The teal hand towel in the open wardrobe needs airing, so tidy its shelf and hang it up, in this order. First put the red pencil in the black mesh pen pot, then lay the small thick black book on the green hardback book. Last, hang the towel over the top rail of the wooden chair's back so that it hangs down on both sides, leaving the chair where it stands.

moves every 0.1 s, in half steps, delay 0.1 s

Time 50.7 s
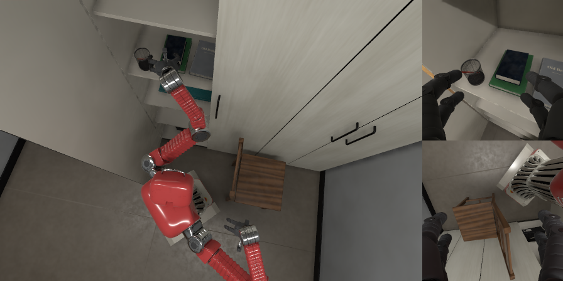C574 R550808219501600504405500532126t518426647i518574647m482574647r482426647e563791148 L456723404471553580596514525089t518555647i518450647m482449647r482551647e497763337

L517598452520484514500t500492500i500511500m500511500r500489500e572644495
L513606467517488511500t500492500i500505500m500504500r500496500e552648507
L513614473516490510500t500492500i500504500m500504500r500496500e530660527
L513614482513492510500t500492500e516658521
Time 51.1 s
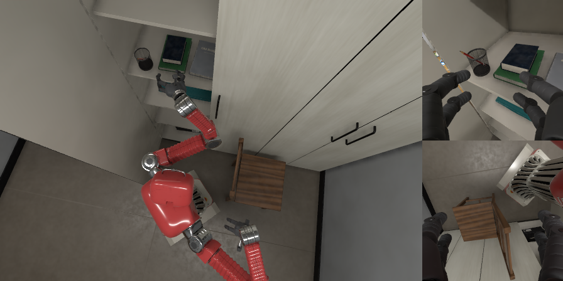C574 R550808219501600504405500532126t518426647i518574647m482574647r482426647e563791148 L459743394459538583591518537069t518545647i518460647m482459647r482541647e512792336

L514612486511494508500t500495499i500514498m500514498r500486498e508652497
L513610487511496508500t500500499i500501500m500501500r500499500e490652501
L513612490511496508500t500499500i500499500m500501500r500499500e469660511
L514612497510496507500i500494500m500495500r500505500e458656497
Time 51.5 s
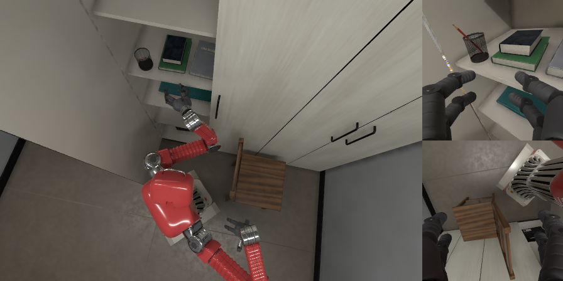C574 R551808219501600504405500532126t518426647i518574647m482574647r482426647e563791148 L462767391453526585588520543058t518540646i518466646m482466647r482534647e513826338

L516610499509500506500i500497500e453648476
L517612500510502504500m500498500r500502500
L517610506510504504500
L516608513507506504500
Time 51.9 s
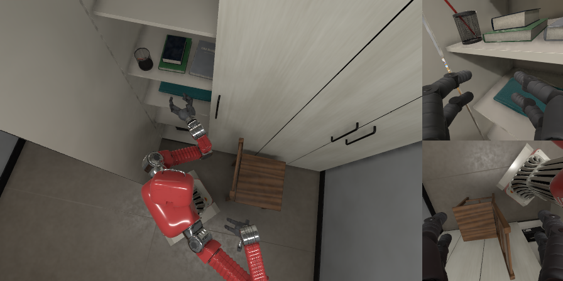C574 R551808219501600504405500532126t518426647i518574647m482574647r482426647e563791148 L466791391452516586587521544060t518538647i518462646m482462646r482538646e502859334

L517608517507508504500e405616454
L519604524506512503500e398600458
L521606532504516501500e397586457
L521600541503520500500e401568461
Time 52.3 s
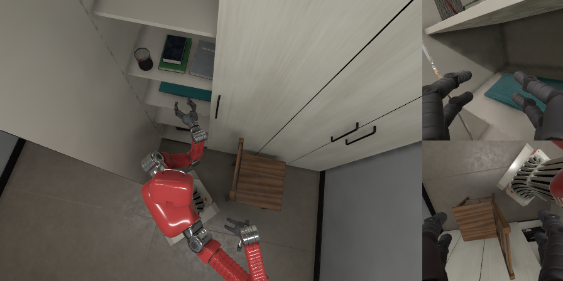C574 R550808219501600504405500532126t518426647i518574647m482574647r482426647e563791148 L470815396459510591590521539060t518538647i518462646m482462647r482538647e482884324

L524594549500522500500e408552471
L524586561496528499500e416536485
L524578569494532497500e424526500
L524564575493534496500e434518516
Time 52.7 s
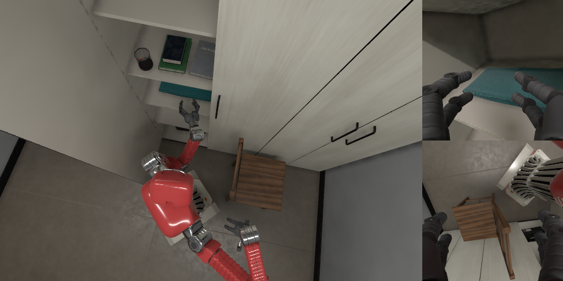C574 R550808219501600504405500532126t518426647i518574647m482574647r482426647e563791148 L476835408476511596595521522060t518538647i518462646m482462647r482538647e462896318

L524554578491538497500e442510530
L527546578489538497500e451504541
L529542576486538497500e456498553
L530534572483536497500e464490560
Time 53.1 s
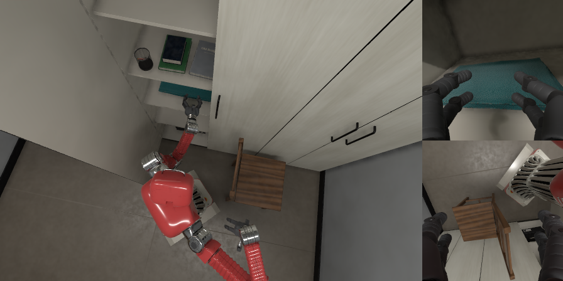C574 R550808219501600504405500532126t518426647i518574647m482574647r482426647e563791148 L483848425502518598598519495060t518538647i518462646m482462647r482538647e449899324

L531530568480536500500e466484565
L533524561479534502500e475480568
L534520556477532503500e483476571
L537516551477532503500
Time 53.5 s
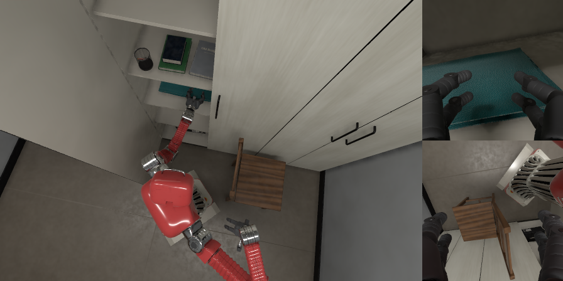C574 R550808219501600504405500532126t518426647i518574647m482574647r482426647e563791148 L491856438526532591593516468060t518538647i518462646m482462647r482538647e442896337

L538512549476532504500
L538506544476530507500
L538504538475528509500
L540502534473526507500
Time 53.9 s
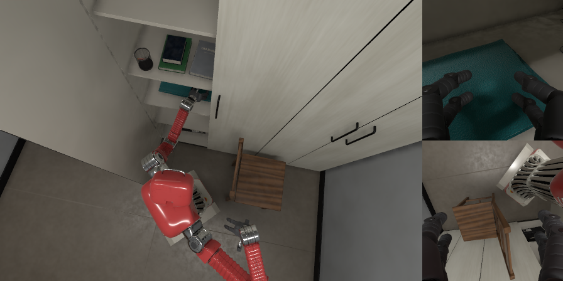C574 R550808219501600504405500532126t518426647i518574647m482574647r482426647e563791148 L500859448543549576583511446060t518538647i518462646m482462647r482538647e442889352

L540500531472526509500
L537496525475524509500
L533494521477520509500
L526496514482514507500
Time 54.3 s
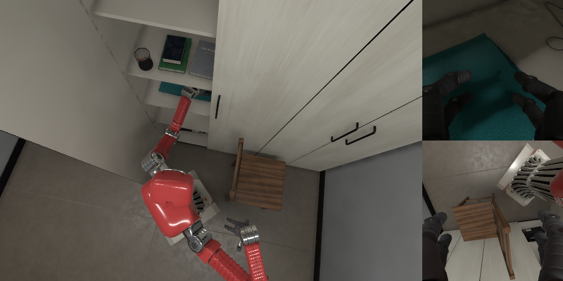C574 R550808219501600504405500532126t518426647i518574647m482574647r482426647e563791148 L509861454552565556571504430060t518538647i518462646m482462647r482538647e447877366

L516496510487510504500
L507496504494506503500
hold
hold
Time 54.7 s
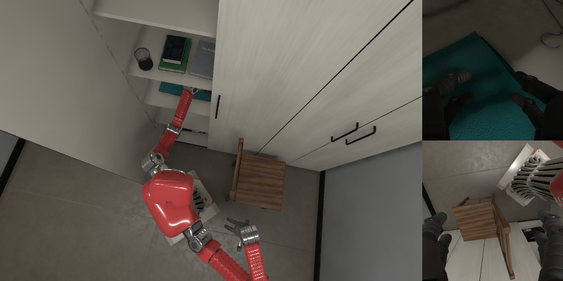C574 R550808219501600504405500532126t518426647i518574647m482574647r482426647e563791148 L512861456553571547566500425060t518538647i518462646m482462647r482538647e451870372

hold
L499500499
L499504499
L499506499
